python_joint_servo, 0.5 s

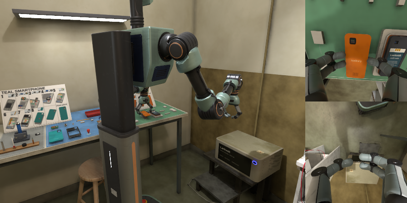R joints 17 16 97 16 -113 -76, 490 -322 95, 0 0 -100, 20 98 0, 13, tips 0 -15 130, 12 14 130, -12 15 131. L joints -8 12 114 13 -107 166, 365 284 26, -2 0 -100, 95 -32 -2, 45, tips 0 32 130, 12 -30 131, -12 -30 131. Torso joints 771. Base. Camera -602 -660 511, 72 64 -27, 66 -75 -3
right.servo_j([0.289, 0.273, 1.694, 0.286, -1.976, -1.333])
right.gripper.move(0.013)
right.move_thumb(0.000, -0.015, 0.130)
right.move_index(0.012, 0.014, 0.130)
right.move_middle(-0.012, 0.015, 0.131)
left.servo_j([-0.135, 0.213, 1.987, 0.223, -1.863, 2.902])
left.gripper.move(0.045)
left.move_thumb(0.000, 0.032, 0.130)
left.move_index(0.012, -0.030, 0.131)
left.move_middle(-0.012, -0.030, 0.131)
torso.move(0.771)
base.move(0.000, 0.000, 0.000)

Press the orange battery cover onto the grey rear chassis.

right.servo_j([0.288, 0.274, 1.696, 0.287, -1.976, -1.332])
right.move_index(0.012, 0.015, 0.131)
left.servo_j([0.063, 0.101, 1.794, 0.121, -1.904, 2.839])
left.gripper.move(0.030)
left.move_thumb(0.000, 0.029, 0.129)
left.move_index(0.012, -0.028, 0.130)
left.move_middle(-0.012, -0.027, 0.130)
